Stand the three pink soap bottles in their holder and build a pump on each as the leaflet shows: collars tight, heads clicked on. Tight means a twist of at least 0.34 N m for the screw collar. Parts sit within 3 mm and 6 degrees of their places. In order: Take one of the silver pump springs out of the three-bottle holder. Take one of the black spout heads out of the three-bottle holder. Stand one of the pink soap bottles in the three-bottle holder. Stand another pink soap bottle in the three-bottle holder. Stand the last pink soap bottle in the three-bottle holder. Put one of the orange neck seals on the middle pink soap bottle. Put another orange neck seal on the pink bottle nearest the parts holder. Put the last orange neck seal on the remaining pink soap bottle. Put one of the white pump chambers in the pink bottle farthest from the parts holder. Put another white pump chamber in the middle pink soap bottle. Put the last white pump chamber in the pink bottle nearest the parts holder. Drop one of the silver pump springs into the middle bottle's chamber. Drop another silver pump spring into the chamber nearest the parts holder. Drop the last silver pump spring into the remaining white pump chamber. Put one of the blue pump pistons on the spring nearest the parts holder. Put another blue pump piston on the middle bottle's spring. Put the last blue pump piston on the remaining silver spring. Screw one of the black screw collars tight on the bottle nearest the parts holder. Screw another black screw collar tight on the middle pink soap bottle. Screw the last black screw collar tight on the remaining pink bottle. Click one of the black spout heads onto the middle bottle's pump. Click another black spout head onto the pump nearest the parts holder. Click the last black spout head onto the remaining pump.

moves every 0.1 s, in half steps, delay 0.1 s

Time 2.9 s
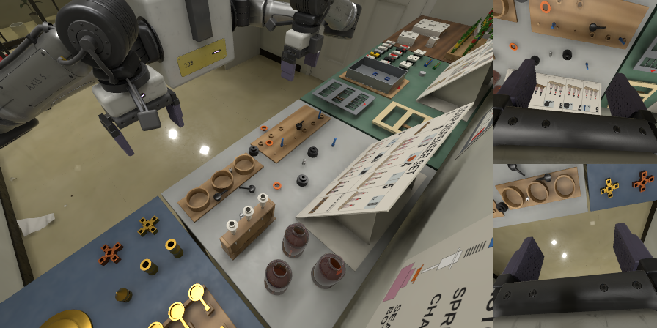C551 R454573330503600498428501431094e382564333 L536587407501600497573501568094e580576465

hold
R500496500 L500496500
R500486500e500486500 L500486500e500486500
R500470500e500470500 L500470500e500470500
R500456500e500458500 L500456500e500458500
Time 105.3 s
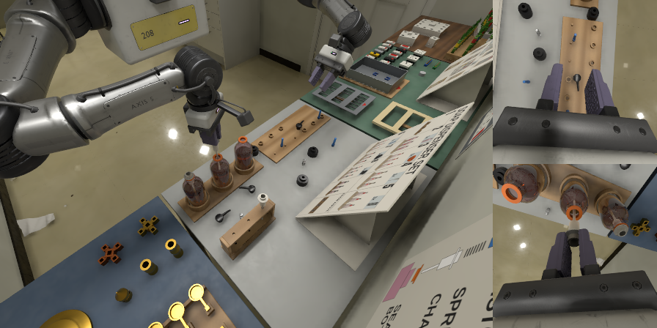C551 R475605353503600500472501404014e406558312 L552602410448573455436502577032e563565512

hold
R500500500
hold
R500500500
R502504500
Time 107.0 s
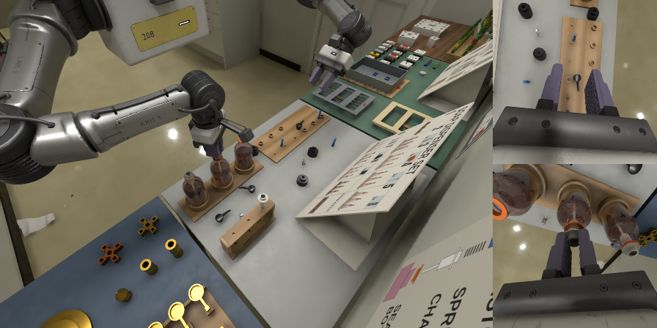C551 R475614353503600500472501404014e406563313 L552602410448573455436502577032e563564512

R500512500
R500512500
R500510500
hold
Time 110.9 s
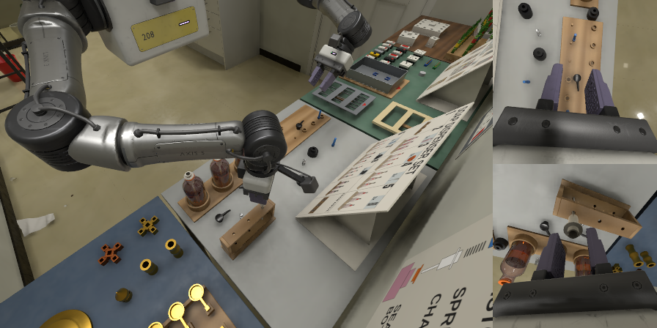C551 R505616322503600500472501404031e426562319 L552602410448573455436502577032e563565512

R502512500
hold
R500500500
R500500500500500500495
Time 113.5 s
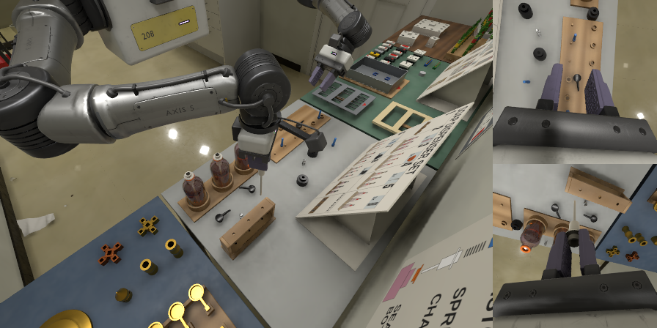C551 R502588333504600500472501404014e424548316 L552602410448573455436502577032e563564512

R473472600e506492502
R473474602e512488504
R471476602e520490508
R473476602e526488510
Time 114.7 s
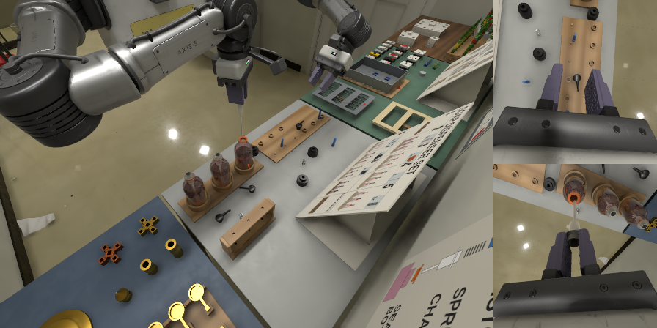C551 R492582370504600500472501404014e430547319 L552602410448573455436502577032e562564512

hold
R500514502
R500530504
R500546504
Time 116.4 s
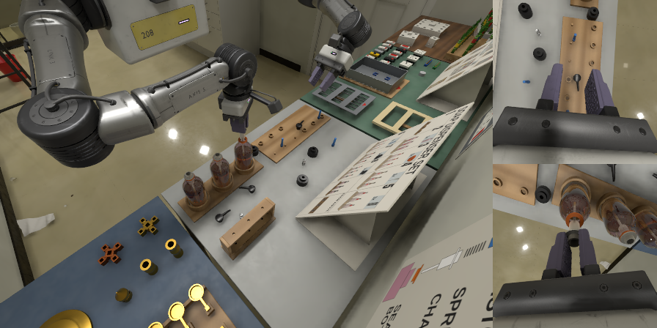C551 R493607370504600500472501404014e429561320 L552602410448573455436502577032e562564512

R500512500
R500512500
R500510500
R500512500
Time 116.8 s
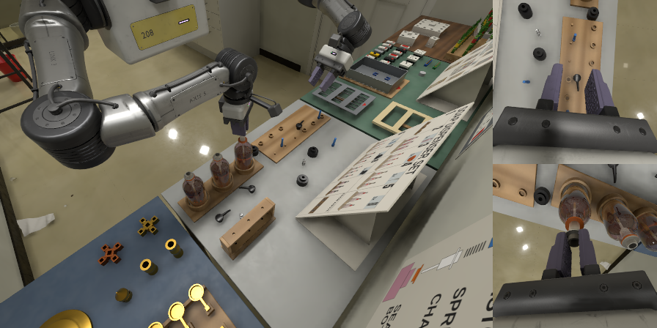C551 R492610370504600500472501404014e429563321 L552602410448573455436502577032e562564512

R500512500
R500512500
R500512500
R500512500
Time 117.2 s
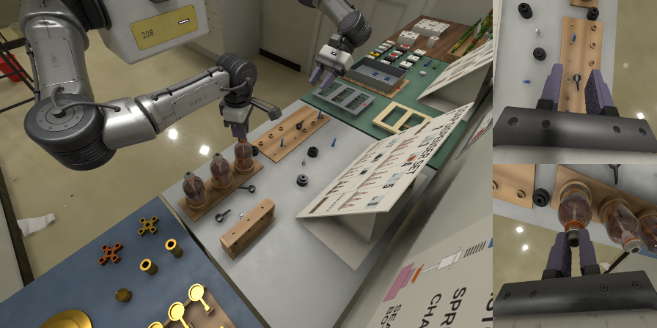C551 R493613370504600500472501404014e429564321 L552602410448573455436502577032e562564512

R500512500
R500512498
R500510498e504498500
R500510500
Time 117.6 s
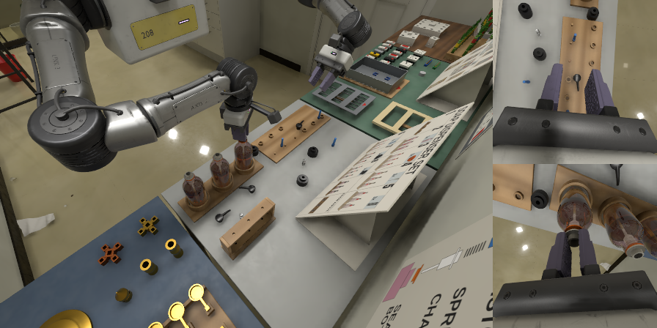C551 R492615370504600500472501404014e428565321 L552602410448573455436502577032e562564512

R500508500
R500500500 L500500500
hold
hold
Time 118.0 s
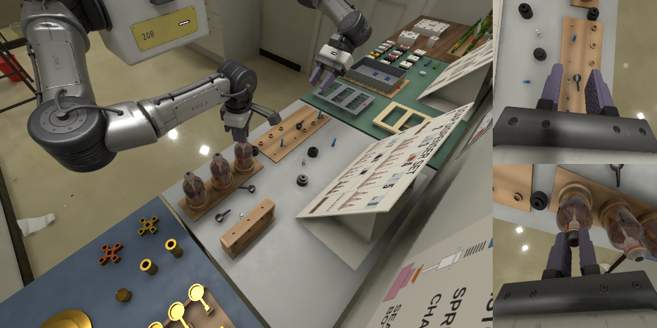C551 R493616370504600500472501404014e429565321 L552602410448573455436502577032e563564512

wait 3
R500500500500500500515
R500500500500500500510
hold
hold
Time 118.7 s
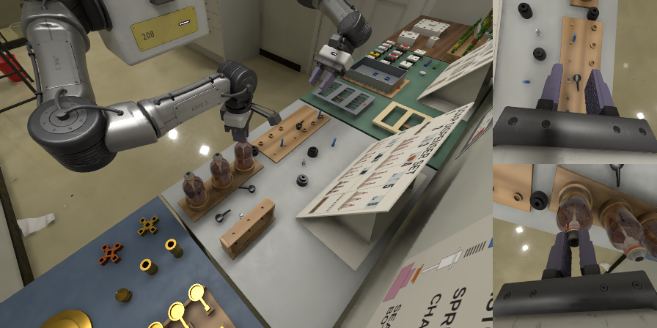C551 R493616370504600500472501404026e429565321 L552602410448573455436502577032e563564512

hold
hold
hold
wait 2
R500476500
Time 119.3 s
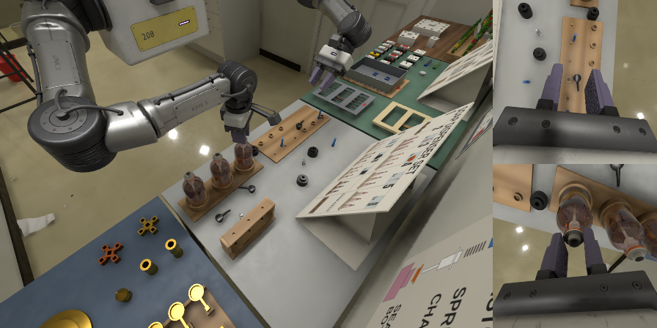C551 R493616370504600500472501404024e429565321 L552602410448573455436502577032e563564512

R496454502500500500505
R476446510
R454460518
R444510520500500502500
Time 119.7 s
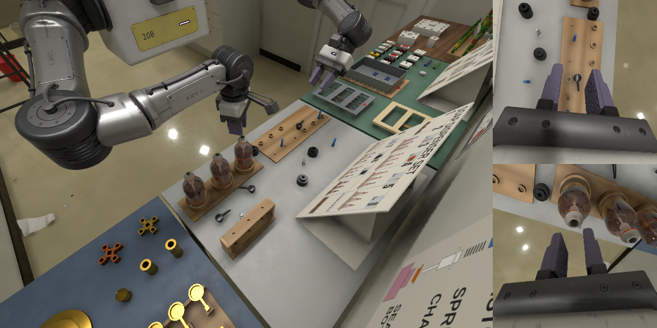C551 R488606372504600500472501404029e426561319 L552602410448573455436502577032e563564512

R448560518500500502497
R458592516
R466600514
R470602510e476552508
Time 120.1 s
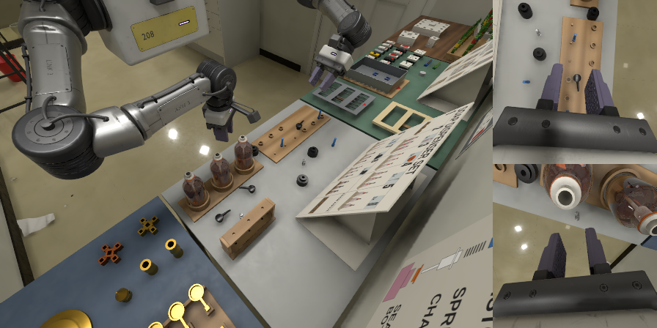C551 R477626376503600500472501404026e421571319 L552602410448573455436502577032e563564512

R472596508e480546510
R482580504
R492558502
R498530500
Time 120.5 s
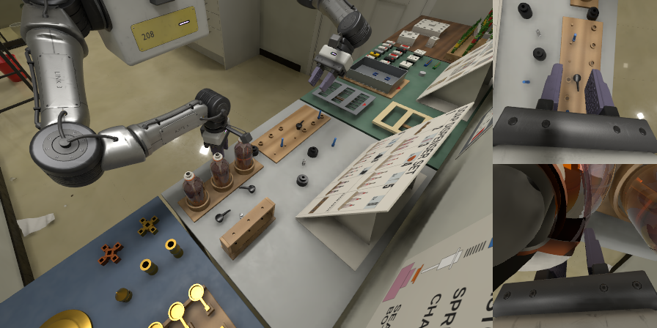C551 R474641376503600500472501404026e417579322 L552602410448573455436502577032e563565512

hold
hold
hold
R502514500
R502528498
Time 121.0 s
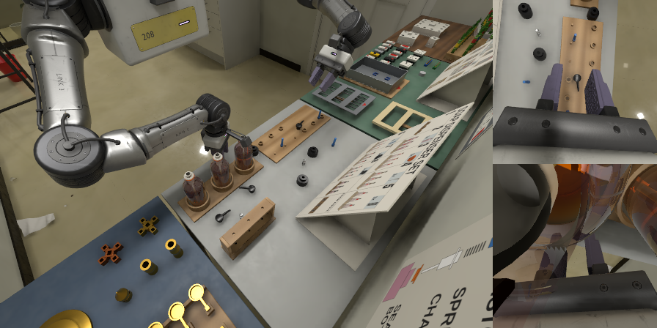C551 R474642376503600500472501404026e417581322 L552602410448573455436502577032e563565512

R500530498
R498522498
R500512500
hold
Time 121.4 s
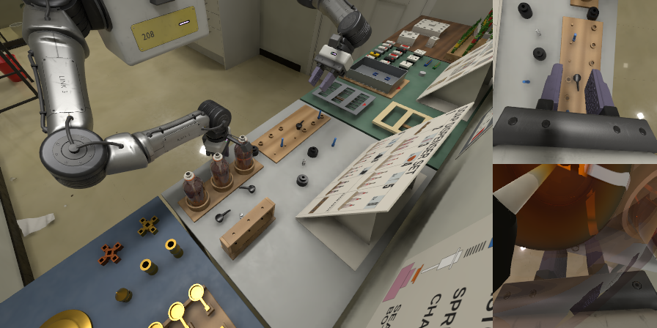C551 R474647376503600500472501404026e417583323 L552602410448573455436502577032e563565512

hold
R500500500500500500496
hold
hold
hold
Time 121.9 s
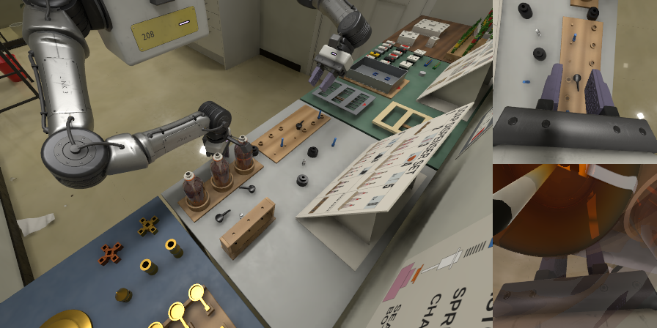C551 R474647376503600500472501404022e417583323 L552602410448573455436502577032e563565512

R500500500500500500496
hold
R500500500500500500496
hold
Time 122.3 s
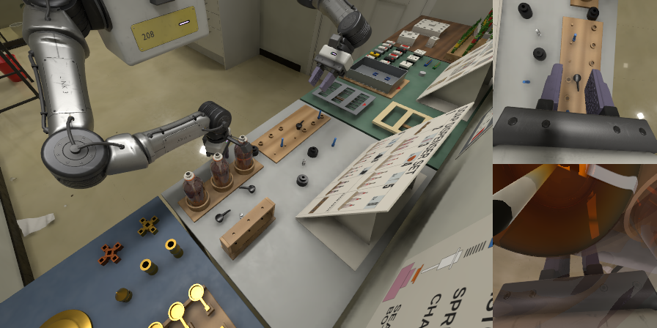C551 R474647376503600500472501404014e417583323 L552602410448573455436502577032e563565512

R500500500500500500496
hold
R500500500500500500497
hold
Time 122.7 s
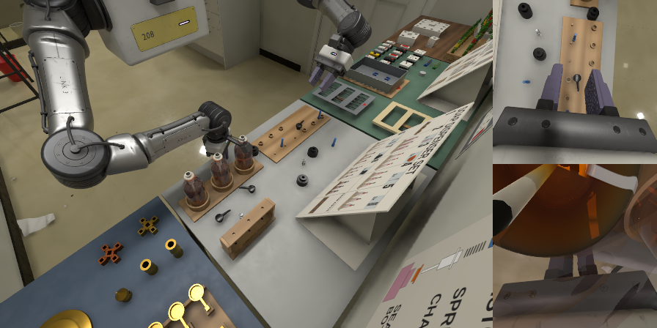C551 R474647376503600500472501404009e417583323 L552602410448573455436502577032e563565512

hold
hold
R500472500
R500444498
R502418490e502452480
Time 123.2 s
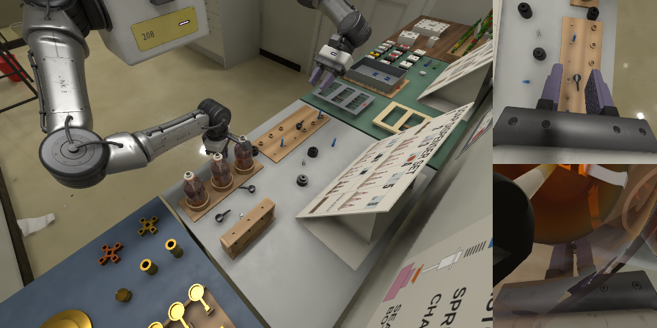C551 R474641376503600500472501404009e417580322 L552602410448573455436502577032e563565512

R502406482e500442476
R504396474e496436476
R504392468
R506390466
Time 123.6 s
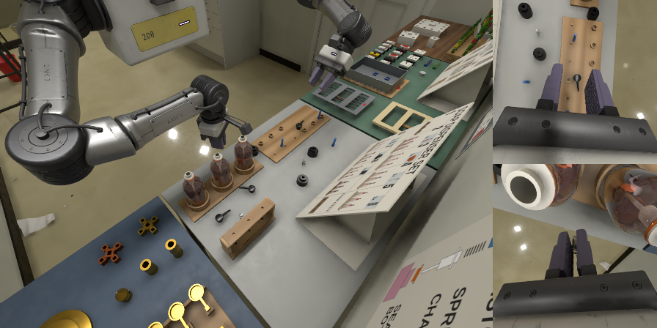C551 R475617370503600500472501404009e416567317 L552602410448573455436502577032e563564512

R506396464
R510412446
R512436430
R510476430
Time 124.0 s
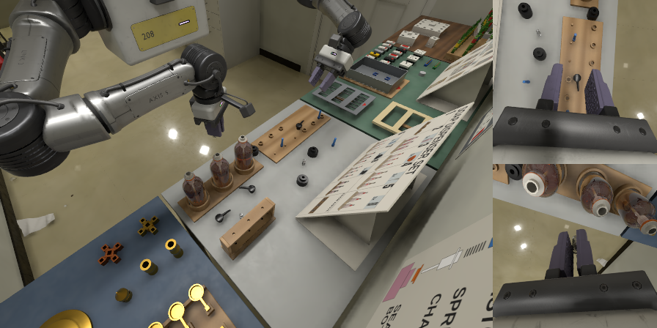C551 R477601360503600500472501404009e411556313 L552602410448573455436502577032e563564512

R508512446
R506526472
R504520490
R500514498
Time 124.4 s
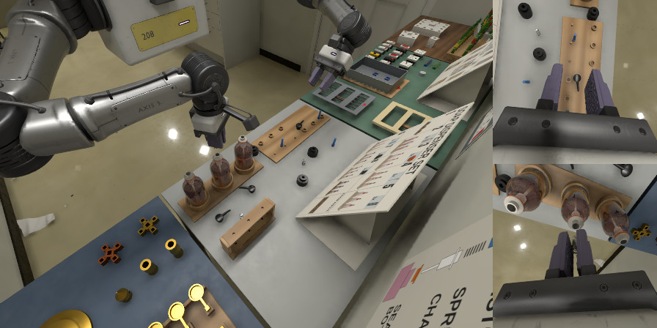C551 R478604352503600500472501404009e408557313 L552602410448573455436502577032e563564512

R500512500
R500512500
R500512500
hold
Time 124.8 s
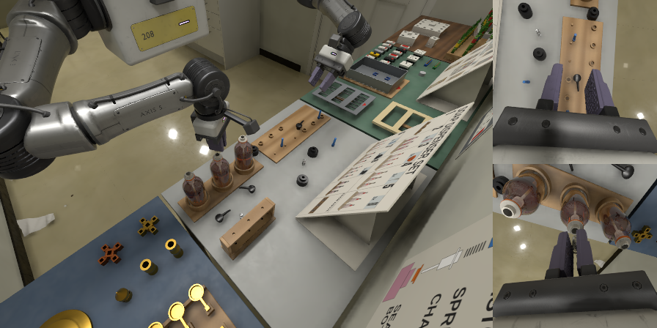C551 R478606352503600500472501404009e408558313 L552602410448573455436502577032e563564512

hold
hold
R500502500
R500506502
R500510502
